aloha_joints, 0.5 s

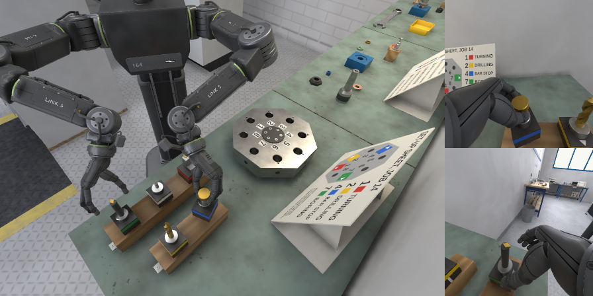R joints 105 36 -117 106 46 -74 152, 618 -155 162, 47 30 -83, 53 -85 0, 68, tips 13 -1 104, 18 80 105, 3 80 105, -10 80 102, -24 81 89. L joints 102 21 -115 90 45 -74 149, 664 79 170, 50 -28 -82, -58 -81 -8, 14, tips 12 -27 104, 18 -55 106, 3 -51 105, -10 -48 103, -23 -49 92. Torso joints 729. Base. Camera 957 53 720, -62 15 -77, 23 97 1
[1.775, 0.360, -2.004, 1.574, 0.792, -1.286, 2.604, 0.17, 0.012, -0.027, 0.104, 0.018, -0.055, 0.106, 0.003, -0.051, 0.105, -0.010, -0.048, 0.103, -0.023, -0.049, 0.092, 1.831, 0.622, -2.049, 1.845, 0.799, -1.297, 2.661, 0.85, 0.013, -0.001, 0.104, 0.018, 0.080, 0.105, 0.003, 0.080, 0.105, -0.010, 0.080, 0.102, -0.024, 0.081, 0.089, 0.729, 0.000, 0.000, 0.000]

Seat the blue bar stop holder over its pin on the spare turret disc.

[1.948, 0.612, -2.027, 1.816, 0.838, -1.180, 2.447, 0.00, 0.017, -0.047, 0.097, 0.017, -0.044, 0.102, 0.004, -0.045, 0.103, -0.011, -0.047, 0.102, -0.023, -0.049, 0.092, 1.829, 0.621, -2.050, 1.849, 0.795, -1.300, 2.667, 0.86, 0.013, -0.002, 0.104, 0.018, 0.080, 0.105, 0.003, 0.081, 0.105, -0.010, 0.080, 0.102, -0.024, 0.082, 0.090, 0.731, 0.000, 0.000, 0.000]
